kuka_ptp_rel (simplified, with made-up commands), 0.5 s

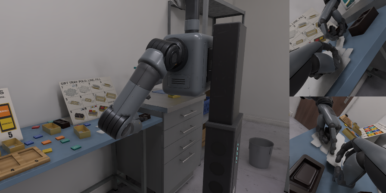R joints 40 60 -61 101 109 -40 -60, 507 -108 821, 3 21 -98, 11 97 22, 1, tips 17 34 108, 25 58 109, 6 44 75, -13 40 67. L joints 16 43 -70 106 -29 -32 73, 449 -9 786, 29 -20 -93, -75 55 -36, 0, tips 35 -77 95, 30 -111 120, 6 -40 64, -13 -37 59. Torso joints 688. Base. Camera -266 852 1229, 54 -81 -21, -83 -55 -2

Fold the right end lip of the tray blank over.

R: PTP_REL {A1 -1.14, A2 -1.57, A3 2.81, A4 0.12, A5 2.95, A6 0.36, A7 -1.94}
R: GRIP(0.0)
R: SET_thumb({thumb_x 0.0, thumb_y 0.3, thumb_z -1.0})
L: SET_index({index_x 0.4, index_y 1.5, index_z 1.3})
